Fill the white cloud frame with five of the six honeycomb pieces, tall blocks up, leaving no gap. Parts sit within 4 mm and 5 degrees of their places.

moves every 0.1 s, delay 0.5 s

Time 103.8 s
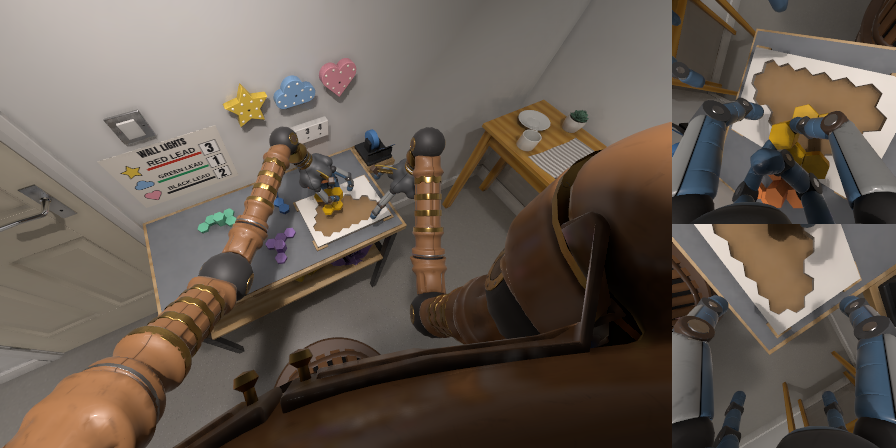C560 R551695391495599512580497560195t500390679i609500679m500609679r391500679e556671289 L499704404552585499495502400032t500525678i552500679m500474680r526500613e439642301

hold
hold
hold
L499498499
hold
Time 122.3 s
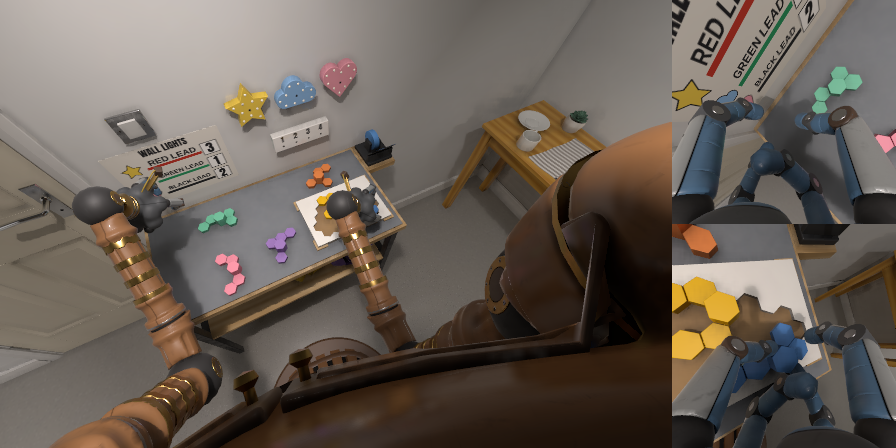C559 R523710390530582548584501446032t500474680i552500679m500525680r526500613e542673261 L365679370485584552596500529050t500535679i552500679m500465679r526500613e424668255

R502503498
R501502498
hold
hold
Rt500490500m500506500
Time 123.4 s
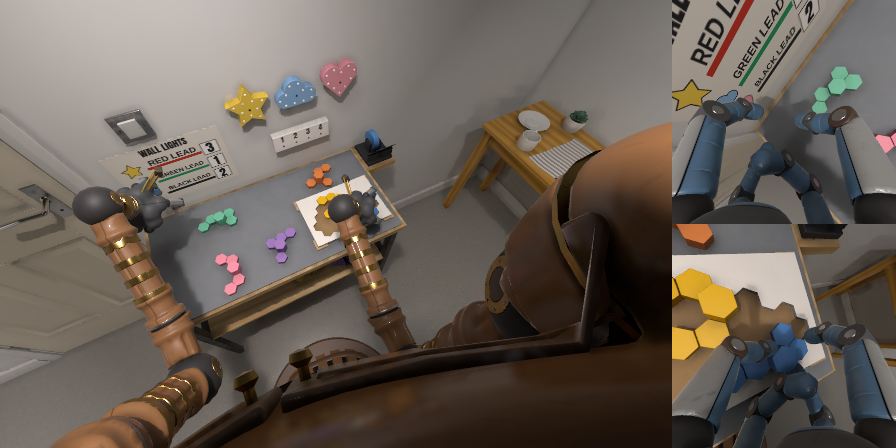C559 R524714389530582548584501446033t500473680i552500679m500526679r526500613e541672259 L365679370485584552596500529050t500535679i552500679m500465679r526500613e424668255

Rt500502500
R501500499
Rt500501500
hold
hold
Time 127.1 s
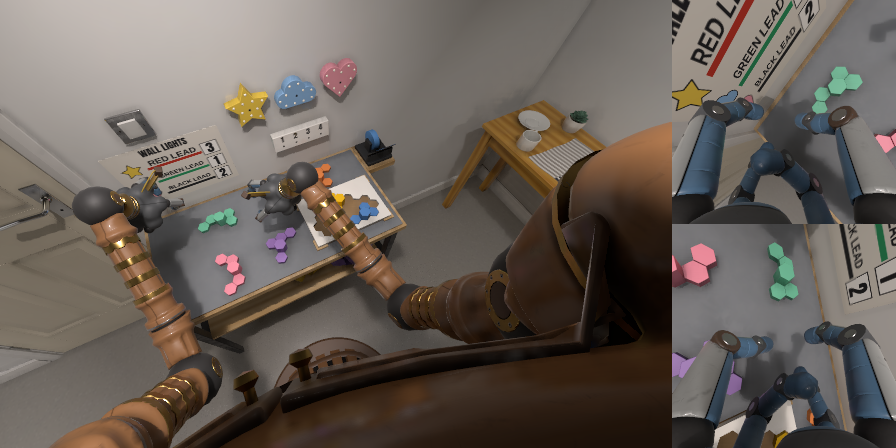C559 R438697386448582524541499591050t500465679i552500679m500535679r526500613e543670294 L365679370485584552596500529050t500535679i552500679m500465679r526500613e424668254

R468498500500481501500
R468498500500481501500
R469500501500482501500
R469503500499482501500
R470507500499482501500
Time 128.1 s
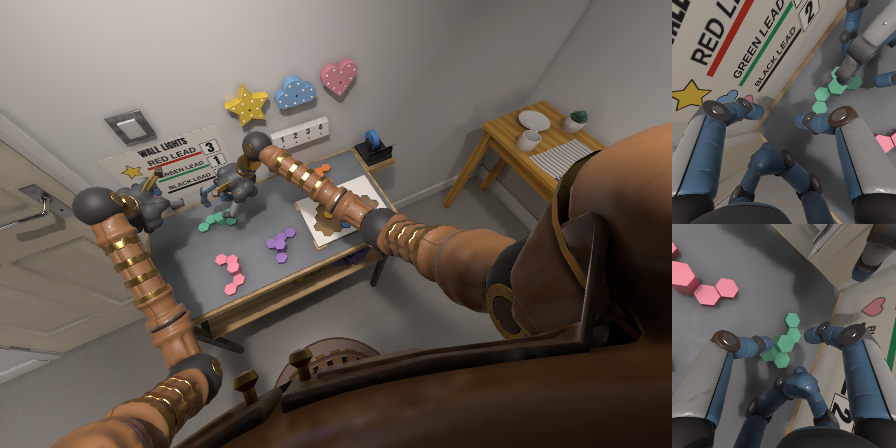C560 R402698385444581482470500595050t500465679i552500679m500535679r526500613e527649334 L365679370485584552596500529050t500535679i552500679m500465679r526500613e424668254

R501501500
hold
hold
hold
L501499499
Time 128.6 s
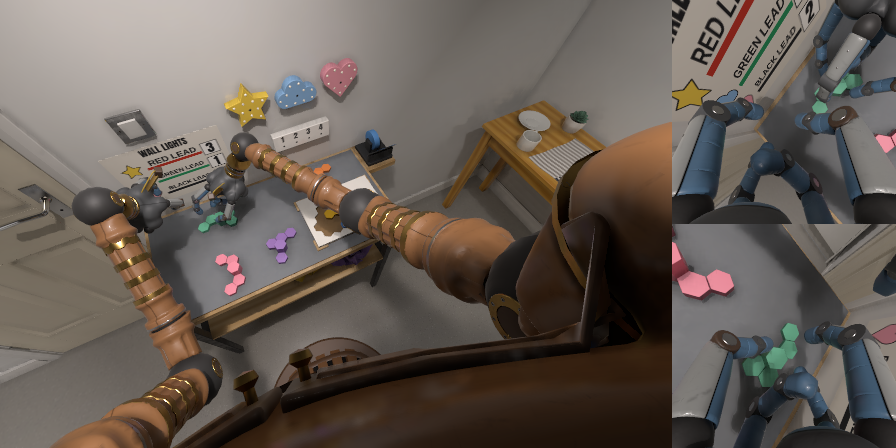C560 R394706385447580473455500589050t500465679i552500679m500535679r526500613e514638341 L365679370485584552596500529050t500535679i552500679m500465679r526500613e424668254

hold
R502498499
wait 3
R501503500
R501508501
R502514501
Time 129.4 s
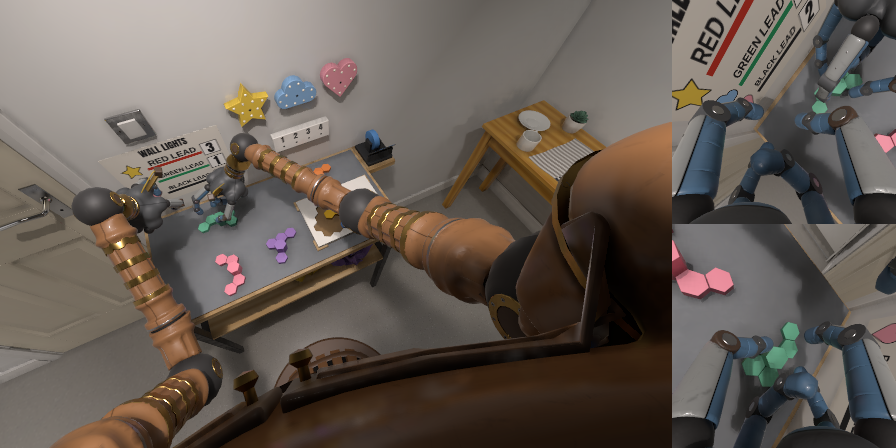C560 R394706385447581473455500589050t500465679i552500679m500535679r526500613e514638341 L365679370485584552596500529050t500535679i552500679m500465679r526500613e424668254

R502518500
R501516499
R501510498
R502504499
R502501499
hold
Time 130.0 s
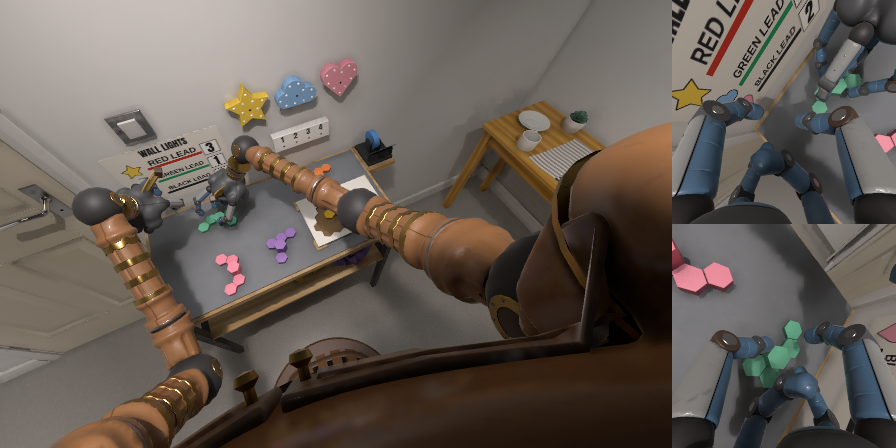C560 R394710386447581473455500589050t500465679i552500679m500535679r526500613e513638341 L365679370485584552596500529050t500535679i552500679m500465679r526500613e424668254

hold
Rt500510500m500494501
hold
Rm500493500
Rm500493499
hold
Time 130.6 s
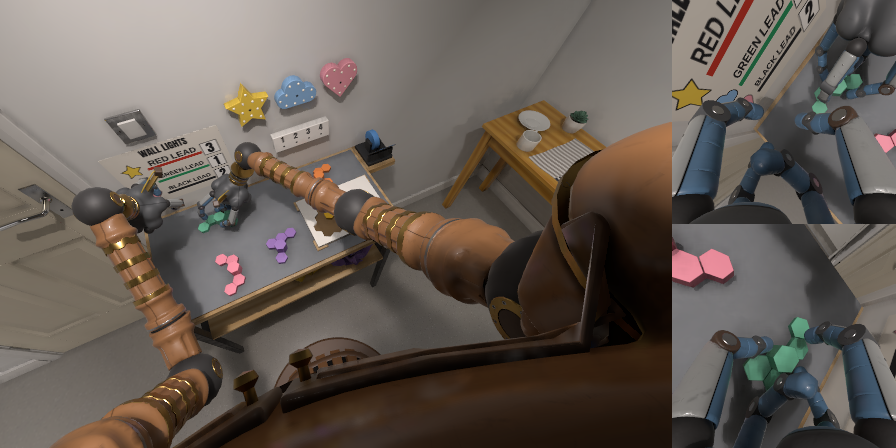C560 R394715386447581473455500589050t500465679i552500679m500535679r526500613e511638340 L365679370485584552596500529050t500535679i552500679m500465679r526500613e424668254

Rt500502499m500492498
Rm500490496
Rt500504498m500488495
Rt500505498m500487494
Rt500507497
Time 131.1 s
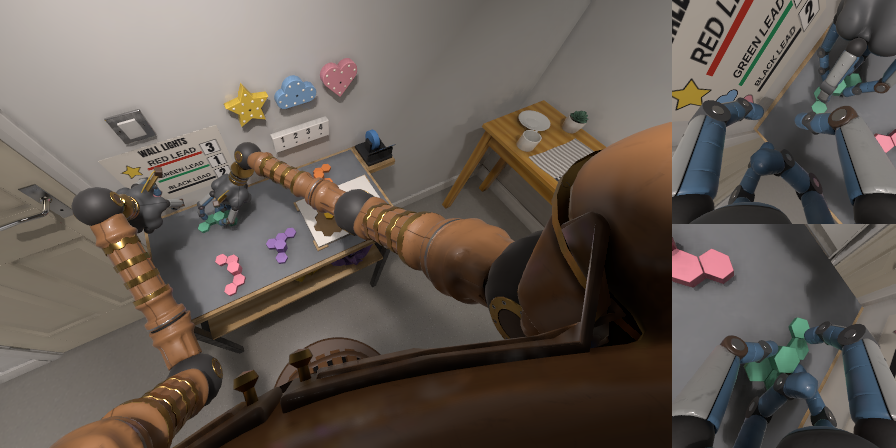C560 R394715386447581473455500589035t500474679i552500679m500529680r526500613e511638340 L365679370485584552596500529050t500535679i552500679m500465679r526500613e424668254

Rt500509496
hold
hold
R501498499e499496504
R501496499e499496505
R501491500
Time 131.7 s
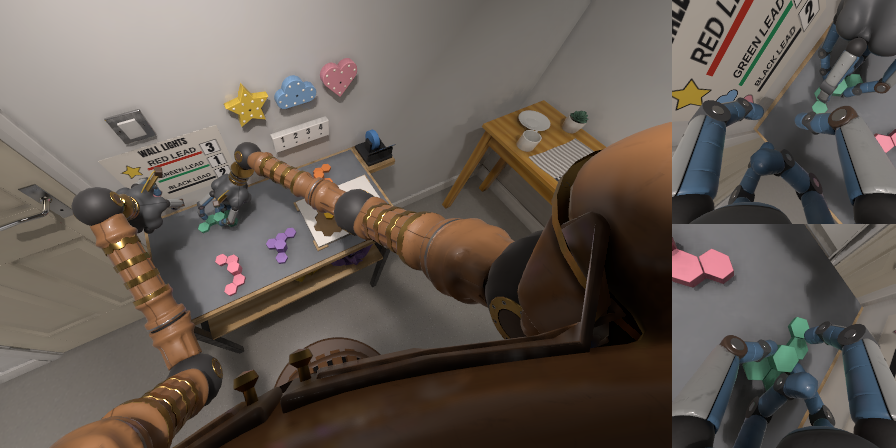C560 R394715386447581473455500589032t500474680i552500679m500525679r526500613e511638340 L365679370485584552596500529050t500535679i552500679m500465679r526500613e424668254

R501486499
R501482499
R501478499
R501479499
R501483499
R501489499
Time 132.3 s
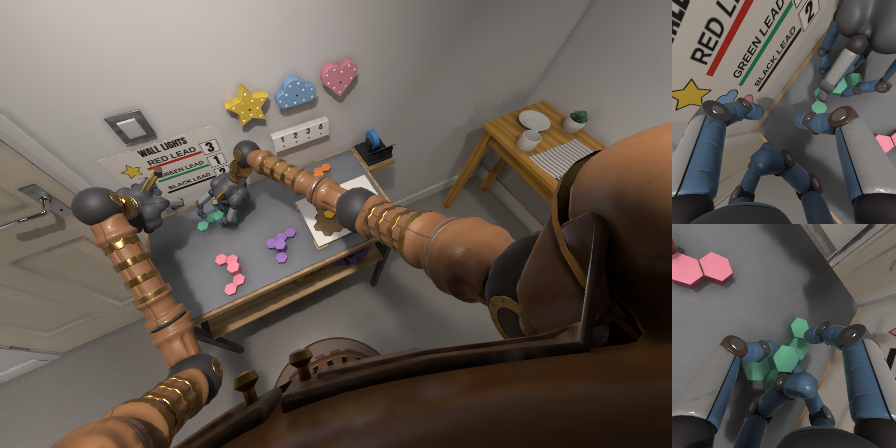C560 R394713386447581473455500589032t500474680i552500679m500525680r526500613e512637341 L365679370485584552596500529050t500535679i552500679m500465679r526500613e424668254

R501492499
hold
hold
hold
R503493500500501500500
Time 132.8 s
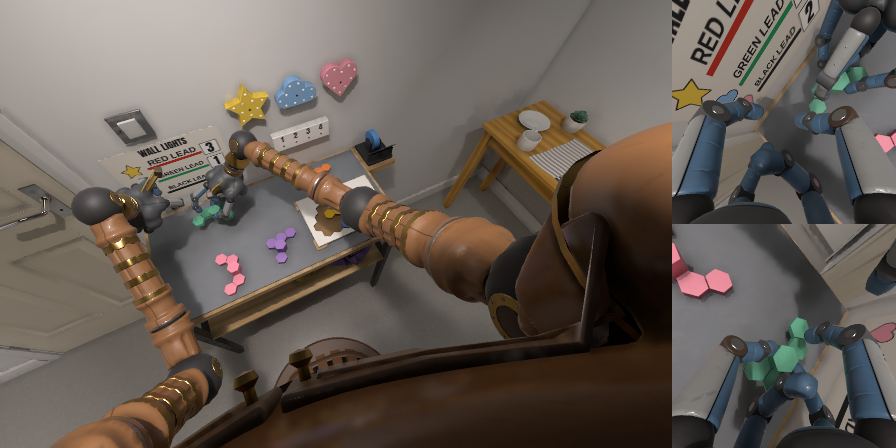C560 R394703386447581474455500589032t500474680i552500679m500525679r526500613e515638342 L365679370485584552596500529050t500535679i552500679m500465679r526500613e424668254

R507488500500503500500
R512487499500507501500
R517490498500510501500
R522493498500513500500
R523495498500515500500
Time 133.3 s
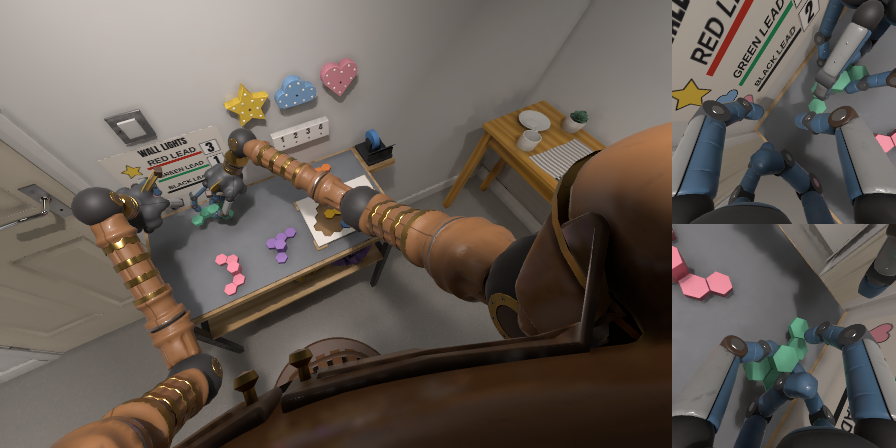C560 R394702386447581473455500589032t500474680i552500679m500525680r526500613e515637342 L365679370485584552596500529050t500535679i552500679m500465679r526500613e424668254

R524498497499515500500e524520481
R524499497499515500500
R525499497500516500500
R525499496500517500500
R525499496500517500500
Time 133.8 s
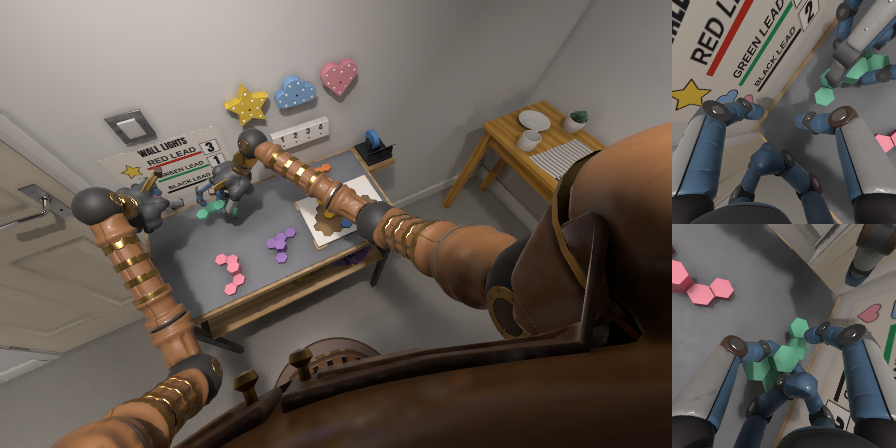C560 R402697386443581484472500596032t500474680i552500679m500525679r526500613e525646337 L365679370485584552596500529050t500535679i552500679m500465679r526500613e424668254

R526499497500517500500
R526499497500518500500
R526500497500518500500
R526500497500518499500
R525500497500519499500
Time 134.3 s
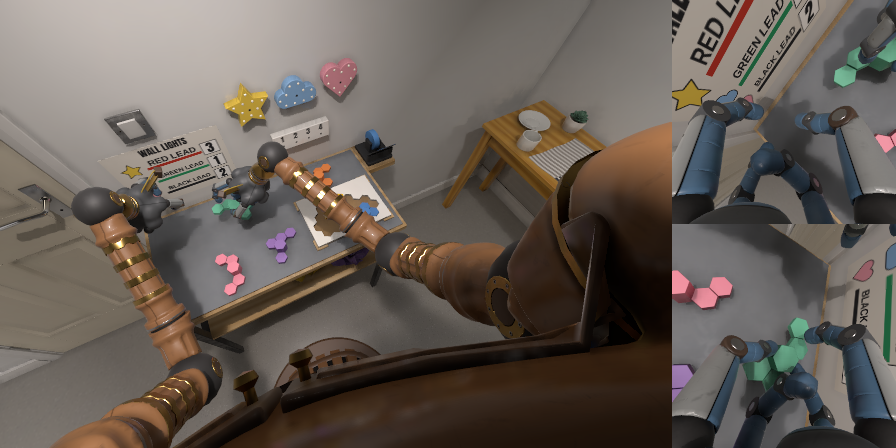C560 R415696386440580501503500600032t500474680i552500679m500525679r526500613e537658323 L365679370485584552596500529050t500535679i552500679m500465679r526500613e424668254

R525500497500519500500
R525500498500518500500
R525501498501518499500
R525501497501518499500
R525500497500518499500
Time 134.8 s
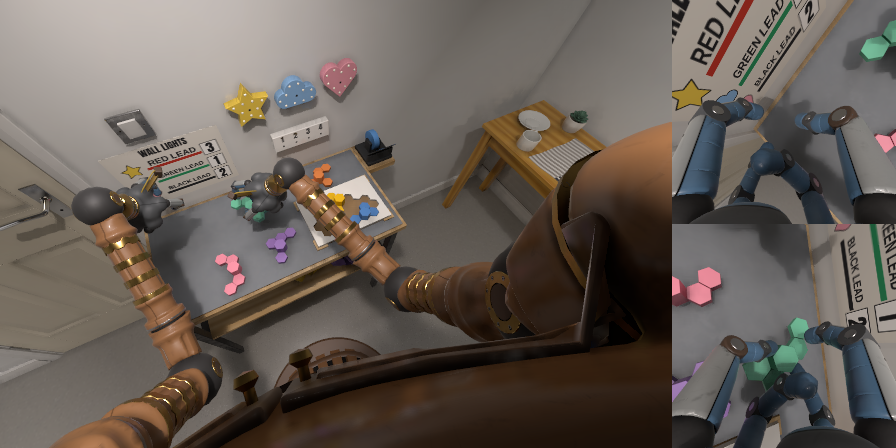C560 R429696385444580521537501593032t500474680i552500679m500525679r526500613e542667304 L365679370485584552596500529050t500535679i552500679m500465679r526500613e424668254

R525500497500519499500
R525500497500519499500
R525499497500518500500
R526500498501518500500
R526501498501518499500
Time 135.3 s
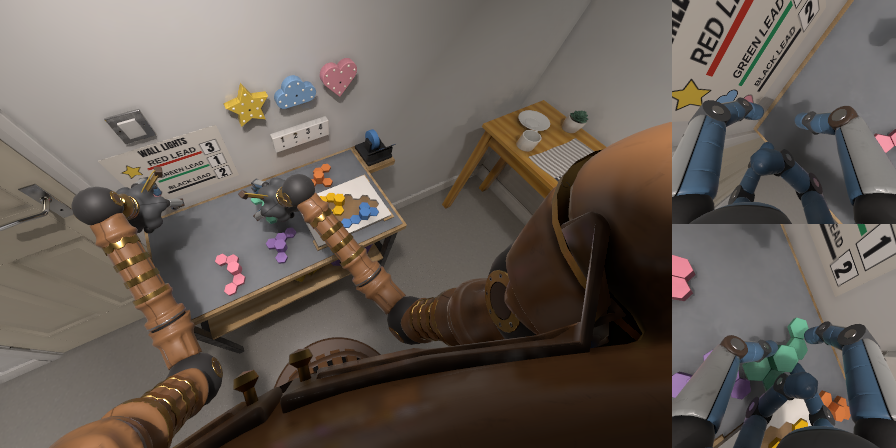C559 R443696385454580539566501575032t500474680i552500679m500525679r526500613e543672286 L365679370485584552596500529050t500535679i552500679m500465679r526500613e424668254

R525501498500518499500
R524501498500519499500
R524500498500519499500
R523499498500518500500
R524499498500518500500
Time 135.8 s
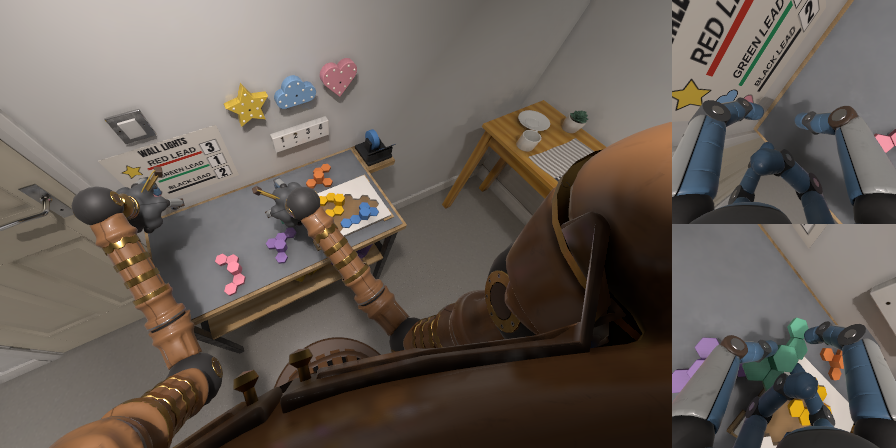C559 R457696385470580552588501548032t500474680i552500679m500525679r526500613e543673274 L365679370485584552596500529050t500535679i552500679m500465679r526500613e424668255

R525499499500518499500
R524500499500518499500
R524500499500519499500
R524501500500519499500
R525501500500518499500
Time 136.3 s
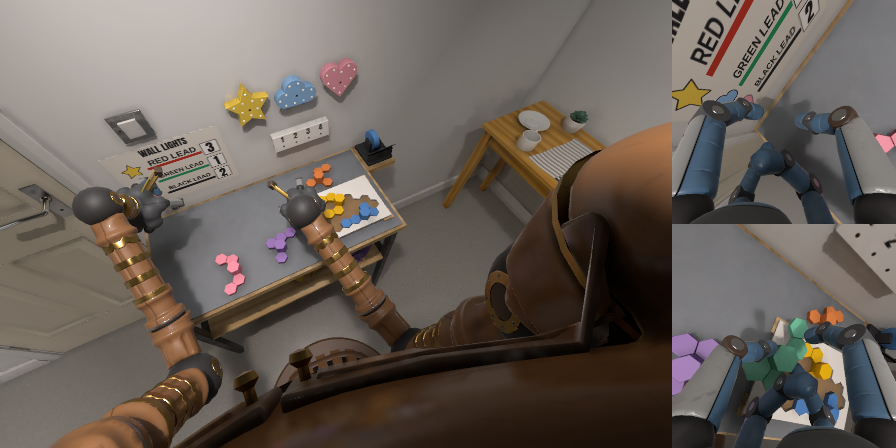C559 R471696385490580559599502514032t500474680i552500679m500525679r526500613e543673268 L365679370485584552596500529050t500535679i552500679m500465679r526500613e424668255

R526503500500518499500
R525506500500519500500
R524511500500518500500
R523515499500516499500
R516519500500512499500
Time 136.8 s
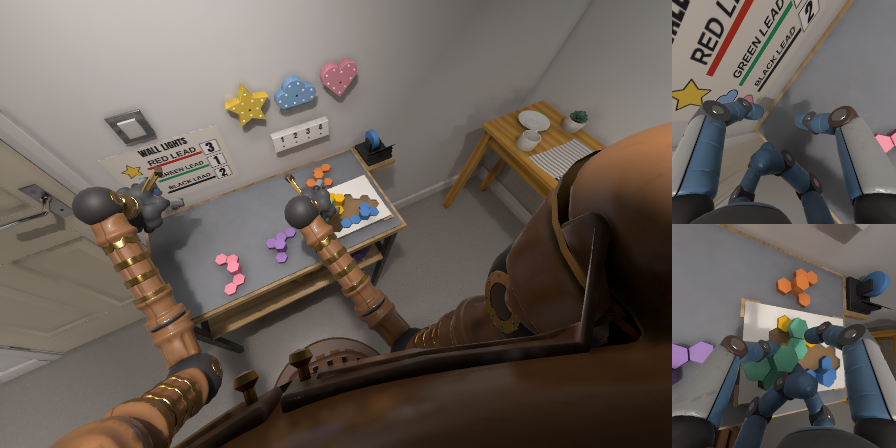C559 R485697385511580559598502479032t500474680i552500679m500525679r526500613e543673268 L365679370485584552596500529050t500535679i552500679m500465679r526500613e424668255

R509521500500507500500
R504514500
R501506499
hold
hold
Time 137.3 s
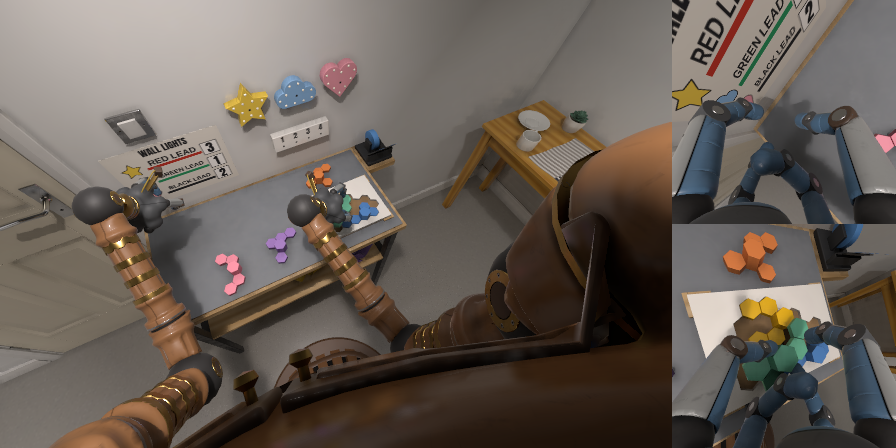C559 R499703385530580552586501449032t500474680i552500679m500525679r526500613e543673270 L365679370485584552596500529050t500535679i552500679m500465679r526500613e424668255

hold
hold
hold
hold
hold
R497500500501501499500
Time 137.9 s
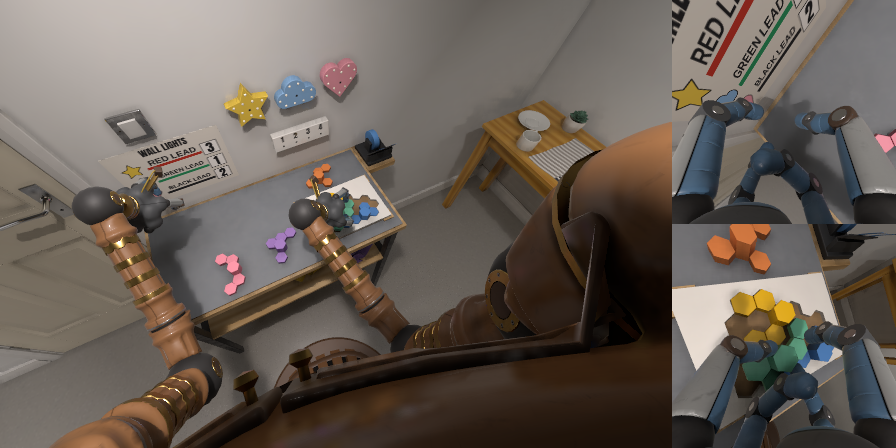C559 R500708385531580551584502446032t500474680i552500679m500525679r526500613e543673270 L365679370485584552596500529050t500535679i552500679m500465679r526500613e424668255

R495501501502501498500
R496501501502501498500
R499501500
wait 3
R503500500500499500500
R503501501500498500500
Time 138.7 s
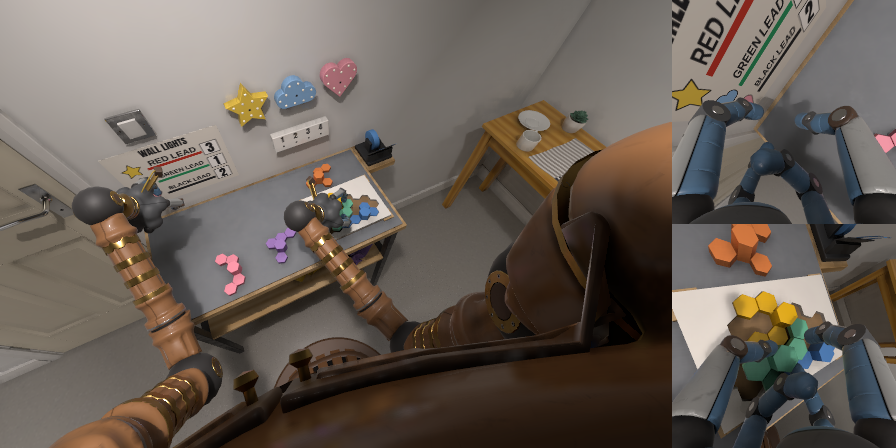C559 R498709385534578552583501445032t500474680i552500679m500525679r526500613e543673272 L365679370485584552596500529050t500535679i552500679m500465679r526500613e424668255

R502501500
R501501499500499500500
R501503499
R501504499
R501504499
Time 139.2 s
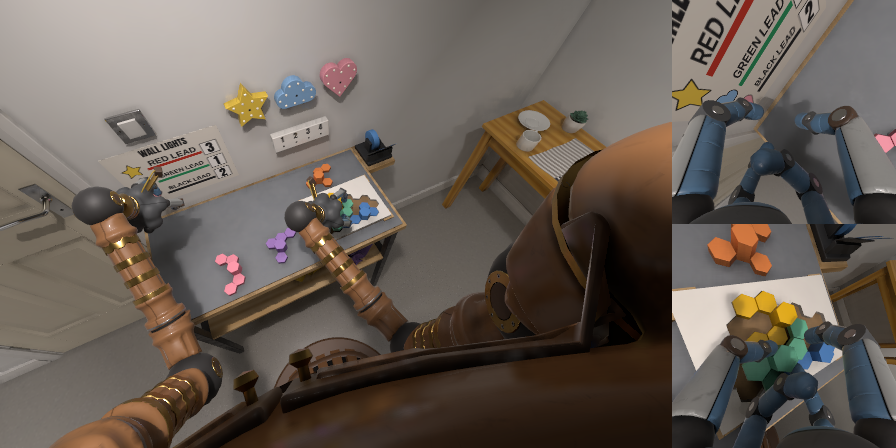C559 R499709386534578553584501445032t500474680i552500679m500525679r526500613e543673271 L365679370485584552596500529050t500535679i552500679m500465679r526500613e424668255

R501504499
R501505499
R501505500
R501505500t500502499m500500499
R502504499t500504498
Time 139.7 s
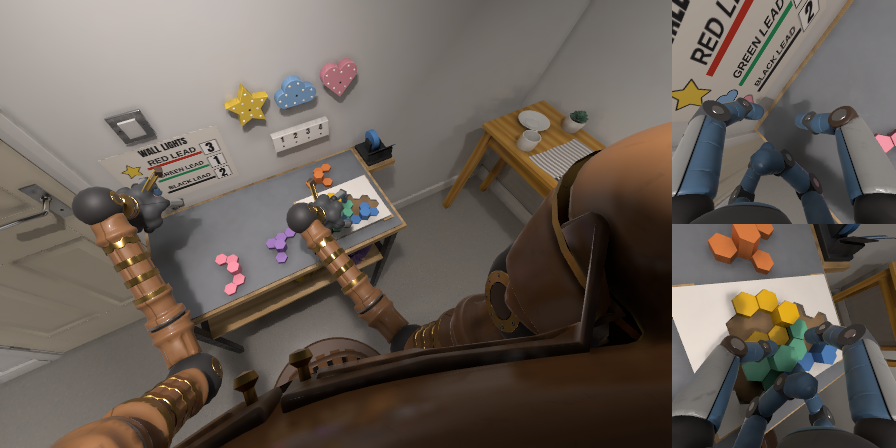C559 R499711386533578553585500447032t500474680i552500679m500525679r526500613e543673270 L365679370485584552596500529050t500535679i552500679m500465679r526500613e424668255

Rt500506497m500500499
R501500499t500507497m500497499
Rt500509496m501495498
Rt500510496m501493498
hold
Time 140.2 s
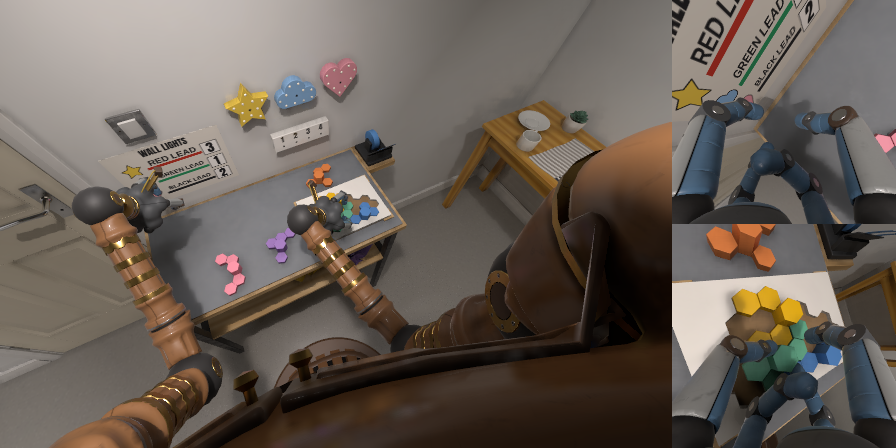C559 R499714386533578553584500446033t500473680i552500679m500526679r526500613e543673270 L365679370485584552596500529050t500535679i552500679m500465679r526500613e424668255

hold
R501500499t500500499m501496499
R500500498500499500500m501494498
Rm501492497
R500499499t500503499m500491496
Rt500506498m500491495
Rt500509497m499491495
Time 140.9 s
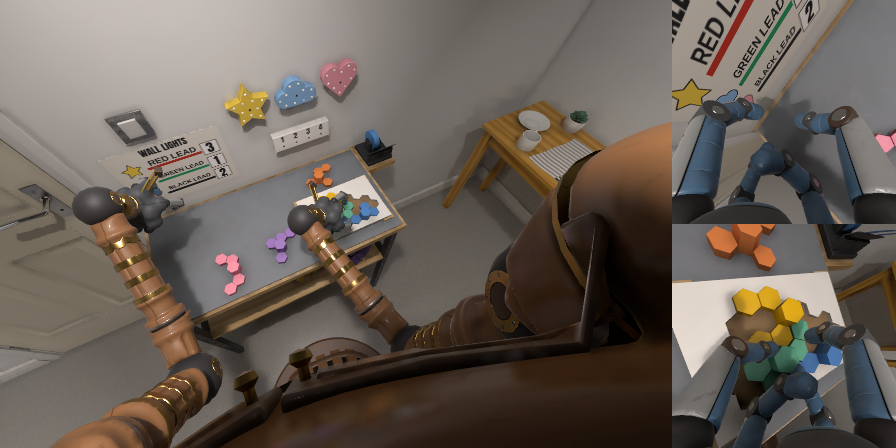C559 R499714386533578553584501446032t500475679i552500679m500527680r526500613e543673270 L365679370485584552596500529050t500535679i552500679m500465679r526500613e424668255

hold
hold
Rt500492498m501506500
hold
Rt500492498m502506499
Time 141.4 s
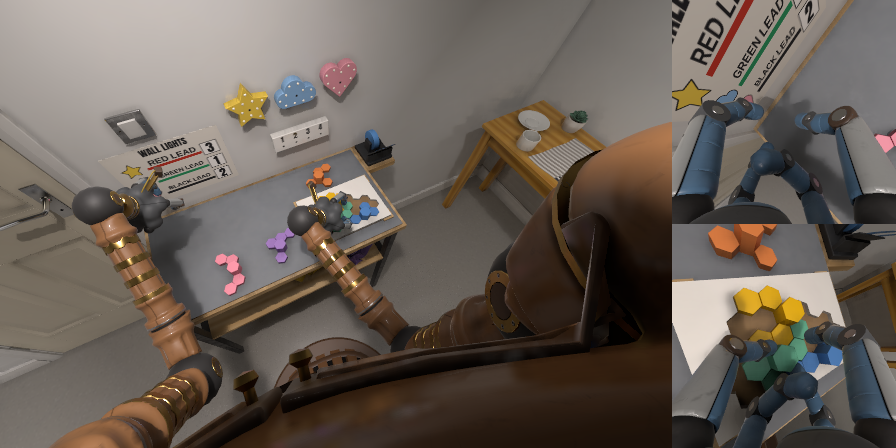C559 R499714386533578553585500447032t500473680i552500679m500525679r526500613e543673269 L365679370485584552596500529050t500535679i552500679m500465679r526500613e424668255

Rt500491500m501507500
Rt500496501m500504500
Rt500499502
Rt500503501
Rm499500500
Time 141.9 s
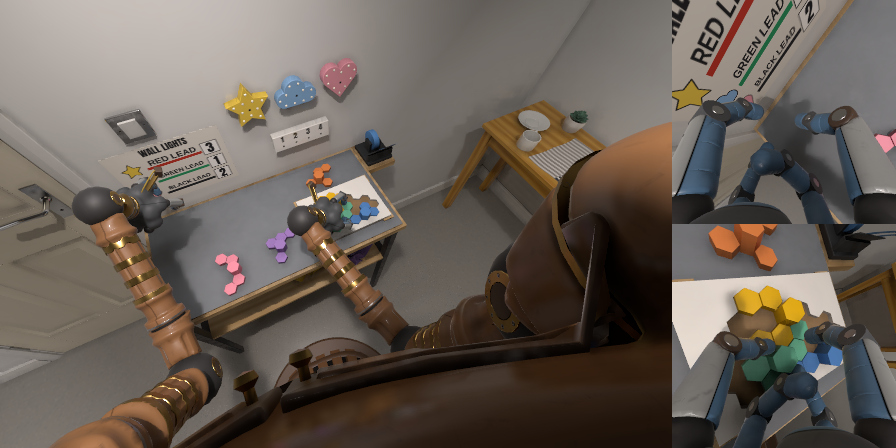C559 R499714386533578553585500447043t500468678i552500679m500530679r526500613e543673269 L365679370485584552596500529050t500535679i552500679m500465679r526500613e424668255

hold
hold
R501492499
R501484499500499500500
R500478503500494500500
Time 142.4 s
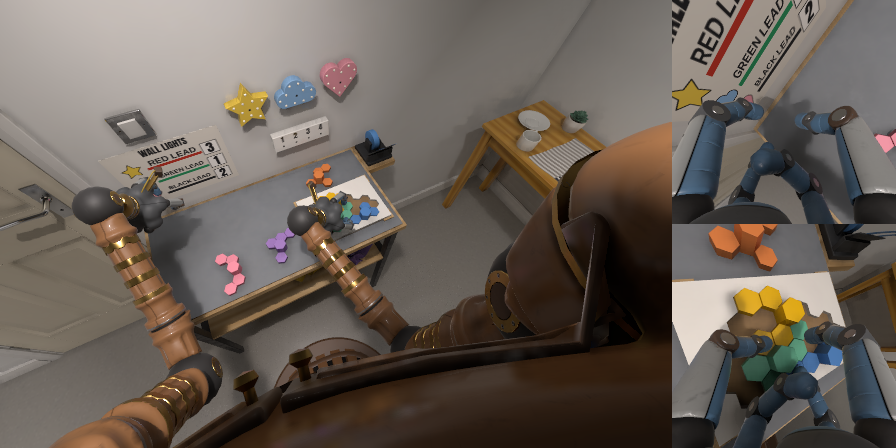C559 R499714386533578553585500447050t500464679i552500679m501534679r526500613e543673269 L365679370485584552596500529050t500535679i552500679m500465679r526500613e424668255

R500474507499489500500
R499478510499486500500
R497486512500483500500
R497491513500482501500
R498493513500482501500
R498496512500482500500
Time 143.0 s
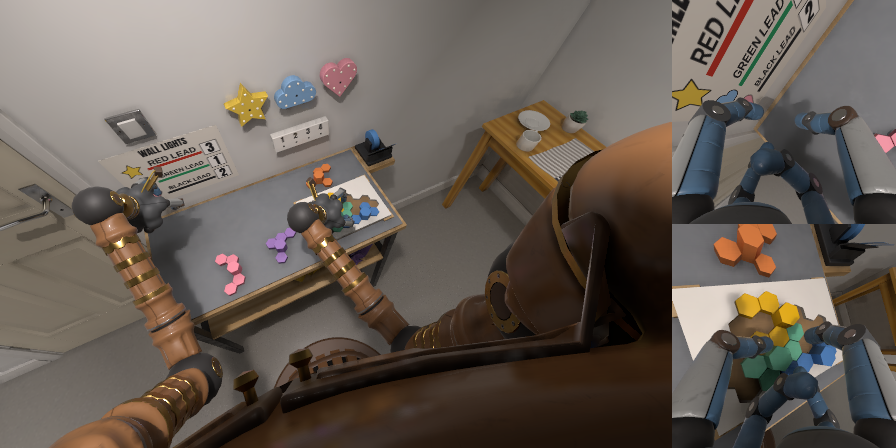C559 R499708386530578555587500451050t500465679i552500679m500534679r526500613e543673269 L365679370485584552596500529050t500535679i552500679m500465679r526500613e424668255

R498498512500482500500
R497499513500481501500
R497499513500481501500
R498499513500482500500
R497499513500482500500
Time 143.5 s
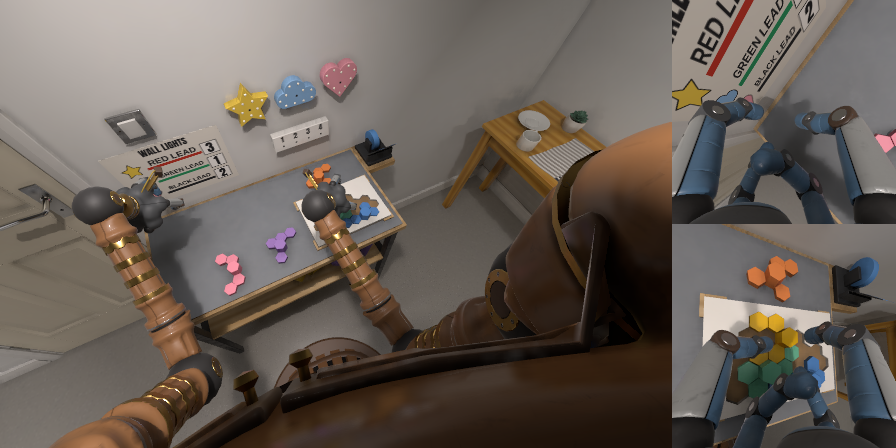C559 R496700393512579560598500480050t500465679i552500679m500534679r526500613e544673267 L365679370485584552596500529050t500535679i552500679m500465679r526500613e424668255

R497499514500482501500
R498499514500482501500
R499499513499482500500
R498499513499481500500
R497499514500481501500
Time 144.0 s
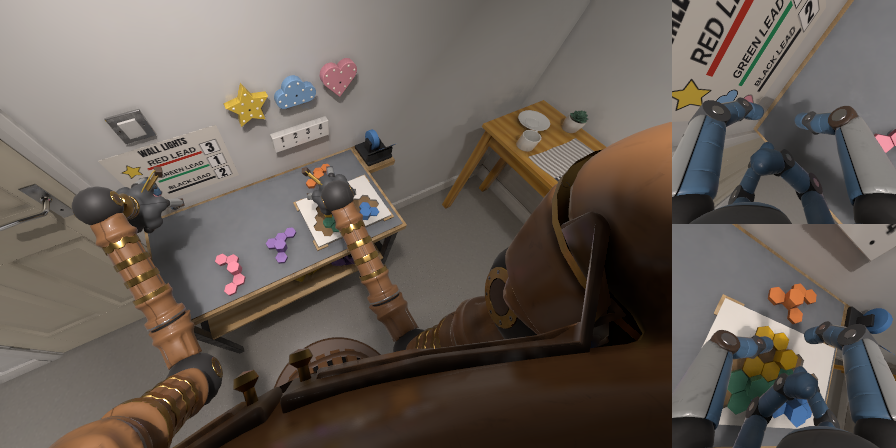C559 R494700401491579560599500515050t500465679i552500679m500534679r526500613e545673268 L365679370485584552596500529050t500535679i552500679m500465679r526500613e424668255

R498499515500482501500
R498499515499482500500
R497499514499482500500
R497499514500482500500e510494533
R497499515500482500500
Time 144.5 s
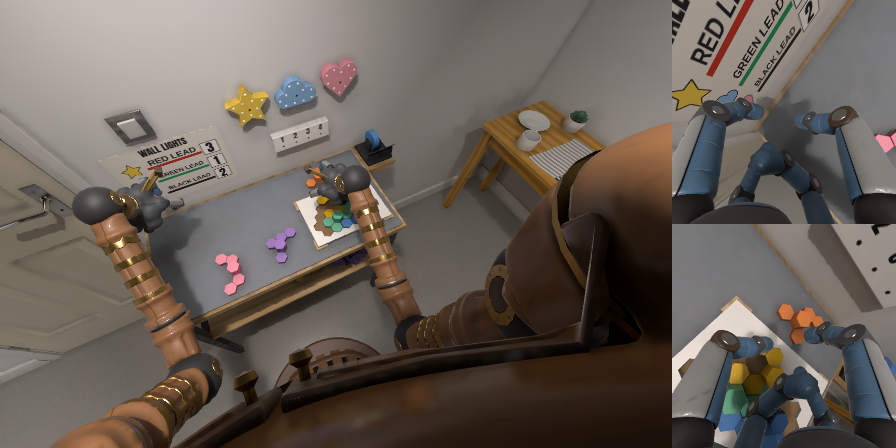C559 R491700408471580553588500548050t500465679i552500679m500534679r526500613e546673277 L365679370485584552596500529050t500535679i552500679m500465679r526500613e424668255

R498499515499482500500
R497498515499481500500
R497498516500482500500
R496498515500482500500
R495498514500482500500
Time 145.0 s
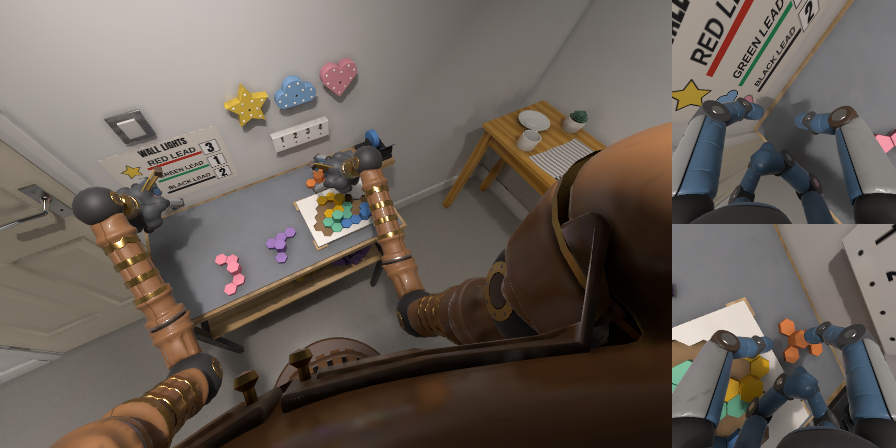C560 R488700416455580539566500575050t500465679i552500679m500534679r526500613e549671291 L365679370485584552596500529050t500535679i552500679m500465679r526500613e424668254

R495498514500482500500
R495499514500482500500
R496500514500482499500
R495503514500482499500
R496505513500484500500
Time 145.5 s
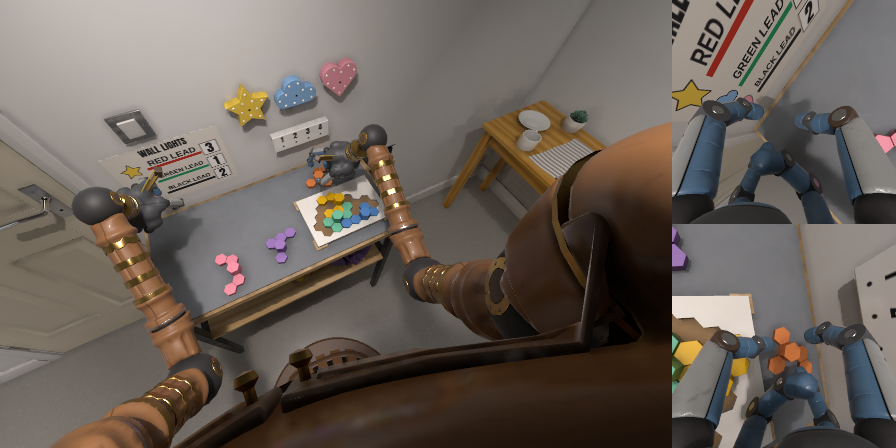C560 R486700424445581521536500593050t500465679i552500679m500534679r526500613e554665311 L365679370485584552596500529050t500535679i552500679m500465679r526500613e424668254

R497509510500488500500
R498512506500492500500
R500509501
R500504499
R500501498501500499500
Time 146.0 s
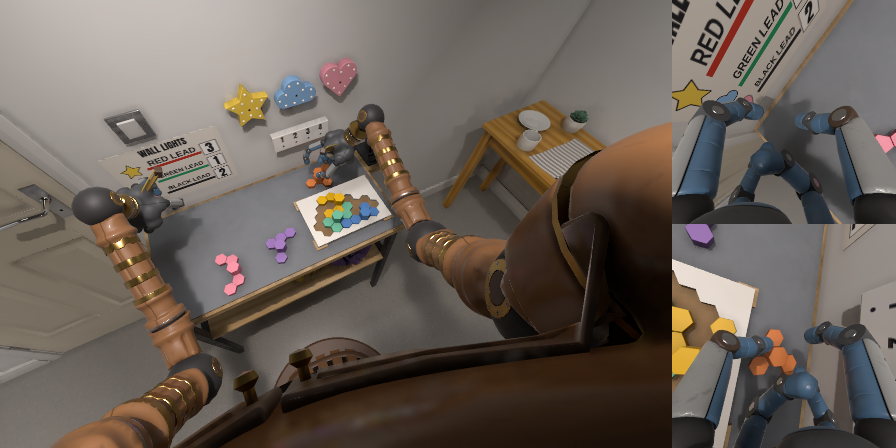C560 R483701431442581501502500600050t500465679i552500679m500534679r526500613e555654331 L365679370484584552596500529050t500535679i552500679m500465679r526500613e424668254

hold
R500499499500500500500
hold
hold
hold
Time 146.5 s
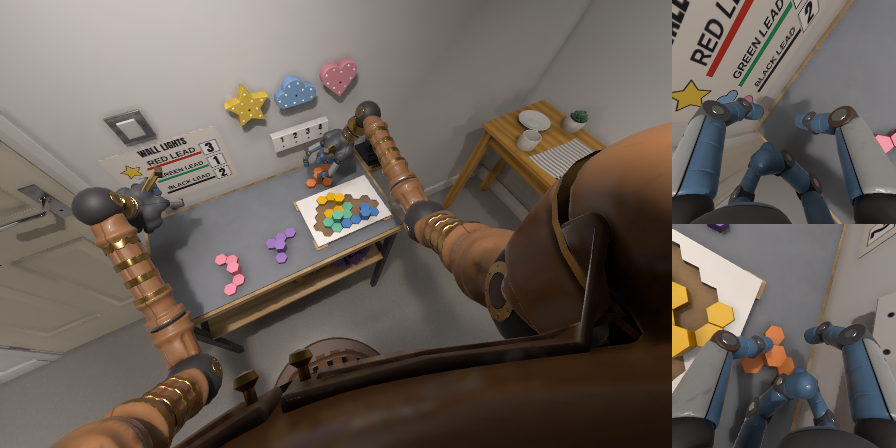C560 R482706434442581493488500599050t500465679i552500679m500534679r526500613e554648339 L365679369485584552596500529050t500535679i552500679m500465679r526500613e424668254

hold
hold
hold
R499499498
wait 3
R500503498
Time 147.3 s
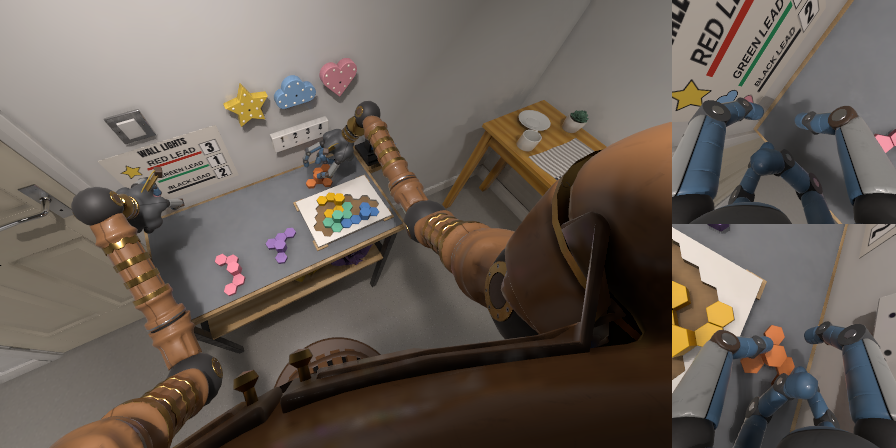C560 R482706434442581493488500599050t500465679i552500679m500534679r526500613e554648339 L365679370485584552596500529050t500535679i552500679m500465679r526500613e424668254

R499508498
R499515498
R500519498500501500500
R501516498
R500511499
R500505499
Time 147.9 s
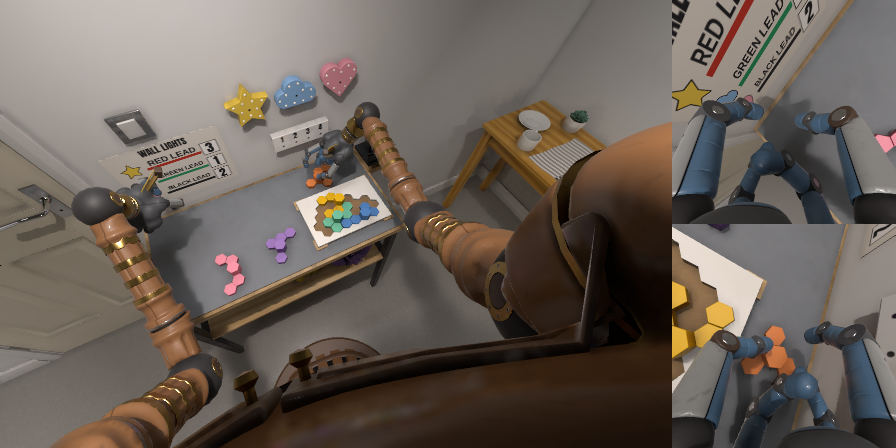C560 R482707434442581493488500599050t500465679i552500679m500534679r526500613e554648339 L365679370485584552596500529050t500535679i552500679m500465679r526500613e424668254

hold
hold
hold
Rt500510500m500494501
hold
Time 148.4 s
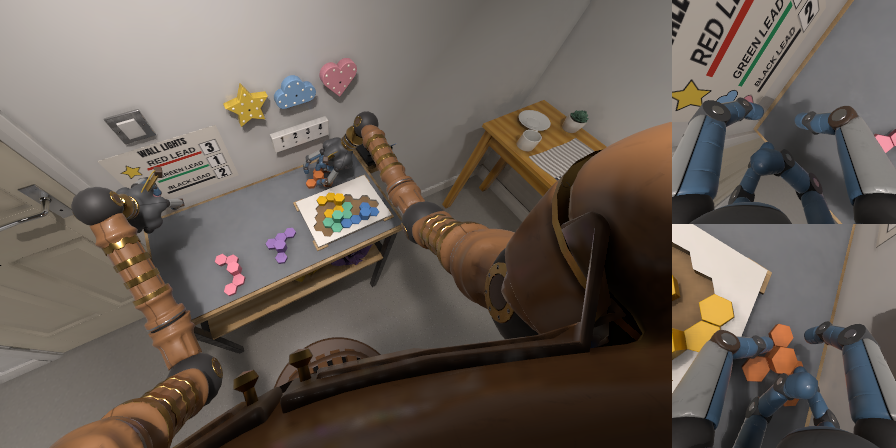C560 R482716434442581493489500599050t500465679i552500679m500534679r526500613e553648339 L365679370485584552596500529050t500535679i552500679m500465679r526500613e424668254

Rm500494501
Rm500494499
Rt500502500
Rt500503500m500492498
Rt500504499m500490497
hold
